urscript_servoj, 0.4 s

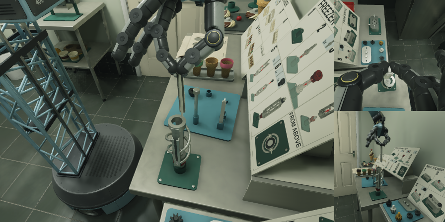R joints 27 36 13 107 118 -59 40, 620 -369 399, -19 -64 -74, -97 23 5, 0, tips 0 -11 174, 30 95 177, 0 6 177, -30 95 176. Torso joints 741. Camera 654 -671 588, -15 69 -71, 99 13 -8
servoj([0.4722, 0.6328, 0.2203, 1.8589, 2.0529, -1.0337, 0.6973])
rq_move(255)
set_thumb([0.000, -0.011, 0.174])
set_index([0.030, 0.095, 0.177])
set_middle([0.000, 0.006, 0.177])
set_ring([-0.030, 0.095, 0.176])
set_torso([0.741])

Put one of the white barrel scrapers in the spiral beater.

servoj([0.4837, 0.7174, 0.1758, 1.8795, 1.9678, -0.9490, 0.7758])
set_thumb([0.000, 0.013, 0.161])
set_middle([0.000, -0.034, 0.150])
